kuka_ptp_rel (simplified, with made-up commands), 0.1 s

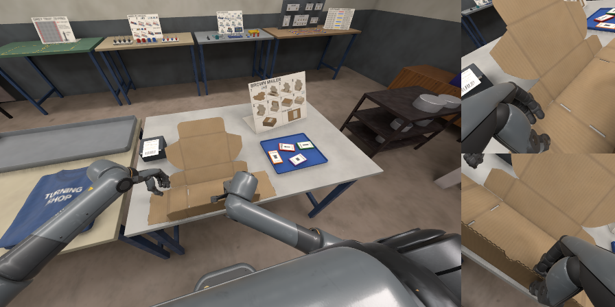R joints 0 30 -46 128 3 -89 56, 388 -84 851, -24 6 -97, 97 -1 -24, 0, tips 16 36 122, 24 50 124, 6 51 123, -13 53 119. L joints 15 56 -32 116 62 -62 26, 493 175 882, -31 -23 -92, -89 40 20, 26, tips 17 -27 123, 25 -68 124, 6 -70 124, -15 -72 121. Torso joints 707. Base. Head -14 49. Camera 124 -19 1459, 64 -16 -75, -25 -97 0

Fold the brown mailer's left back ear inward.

L: PTP_REL {A1 0.69, A2 -0.90, A3 0.17, A4 -2.67, A5 -0.76, A6 -0.56, A7 3.48}
L: GRIP(34.0)
